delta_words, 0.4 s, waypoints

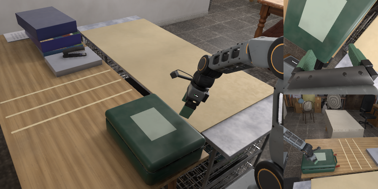R 192 605 754, -33 94 -2, 24 10 97, 94. Camera 805, 2 59 81, 100 -3 0

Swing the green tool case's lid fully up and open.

R right 58 down 13 near 99 tipnear 21 cw 16 tipleft 4
